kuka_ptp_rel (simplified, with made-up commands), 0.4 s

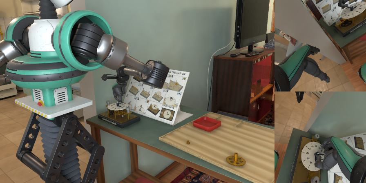R joints 58 20 -84 92 54 -49 9, 410 109 935, 0 -1 -100, 42 91 0, 14, tips 17 26 106, 18 68 108, 7 44 74, -10 40 66, -21 39 59. L joints -57 20 37 139 45 -54 -8, 229 381 941, 0 1 -100, -100 0 0, 96, tips 15 12 123, 21 -106 124, 4 -106 125, -13 -107 122, -28 -104 102. Torso joints 396. Base. Camera -470 -890 1390, 69 66 -29, 68 -73 -5

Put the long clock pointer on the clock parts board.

R: PTP_REL {A1 -0.26, A2 -0.11, A3 -0.11, A4 -0.39, A5 -0.15, A6 0.35, A7 -0.17}
R: GRIP(14.7)
L: PTP_REL {A1 -0.01, A2 -0.02, A3 -0.02, A4 0.04, A5 -0.05, A6 -0.01, A7 0.03}
